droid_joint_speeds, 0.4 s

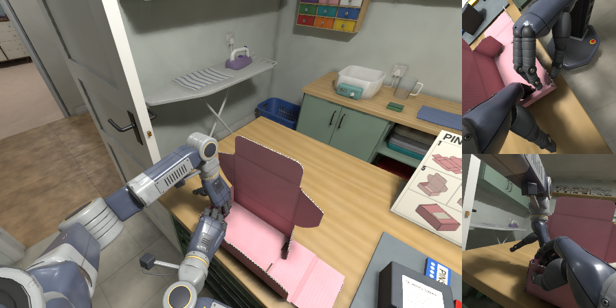R joints -37 26 -49 72 -61 -81 114, 442 185 924, 70 29 -66, 72 -32 62, 26, tips 14 28 125, 22 72 127, 4 66 125, -12 67 122, -28 68 109. L joints 32 59 -68 69 63 -96 -85, 522 204 894, 20 41 -89, 36 82 45, 96, tips 15 12 123, 21 -101 125, 4 -106 125, -12 -107 121, -26 -94 106. Torso joints 618. Base. Head 14 40. Camera 109 19 1489, 74 19 -64, 24 -97 0

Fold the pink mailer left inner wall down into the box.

[-0.01, 0.00, 0.00, -0.03, -0.01, 0.00, 0.03, 0.88, 0.002, 0.000, -0.001, -0.003, -0.014, -0.006, 0.000, 0.000, 0.000, 0.000, 0.000, 0.000, 0.000, 0.000, 0.000, 0.00, 0.00, 0.00, 0.00, 0.00, 0.00, 0.00, 0.00, 0.000, 0.000, 0.000, 0.000, 0.000, 0.000, 0.000, 0.000, 0.000, 0.000, 0.000, 0.000, 0.003, -0.001, -0.001, 0.000, 0.000, 0.000, 0.000, 0.00, 0.00]
